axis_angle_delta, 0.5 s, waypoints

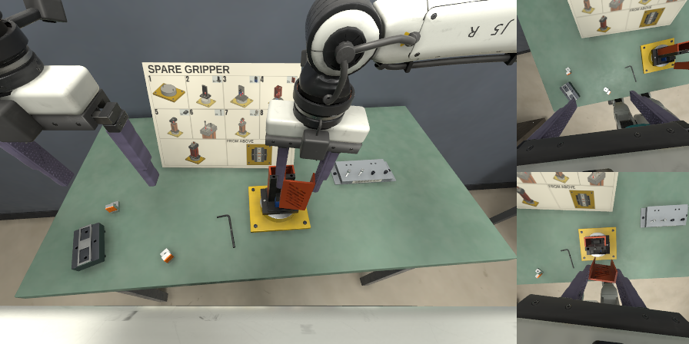R 367 -76 1009, 0 0 -100, -13 -99 0, 57. L 334 238 1079, 0 0 -100, 0 -100 0, 128. Base. Head 0 54. Camera 143 0 1356, 58 0 -81, 0 -100 0

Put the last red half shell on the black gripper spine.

right position: 1.8 1.8 -4.4; rotation: 0.04 -0.02 1.00 11.1; gripper: 4.7
left position: 0.0 0.0 0.0
base: 0.0 0.0 0.0
head: 0.1 -0.1
